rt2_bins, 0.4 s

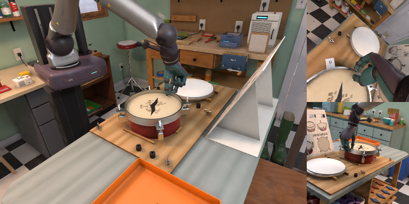R 533 216 96, 5 -31 -95, -16 94 -31, 16, tips 15 31 124, 23 62 125, 6 63 126, -10 40 66, -21 39 60. Base. Camera 1024 -319 469, -64 58 -50, 69 72 -5

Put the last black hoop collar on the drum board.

0 128 128 128 128 128 128 236 128 132 128 128 125 129 128 123 128 128 128 128 128 128 128 128 128 128
